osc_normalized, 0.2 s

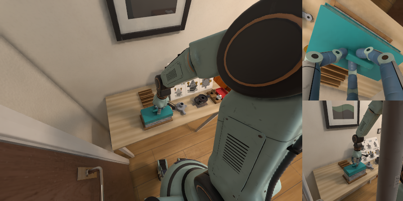R 363 139 945, -1 4 -100, -31 95 4, 15, tips 0 -19 144, 14 8 145, -10 6 145. Base. Camera 43 207 1523, 56 -3 -83, -5 -100 0

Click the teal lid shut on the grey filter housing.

[-0.001, 0.002, 0.037, 0.000, 0.000, 0.000, 1.00, 0.000, 0.000, 0.000, 0.000, 0.000, 0.000, 0.000, 0.000, 0.000, 0.000, 0.000, 0.000]
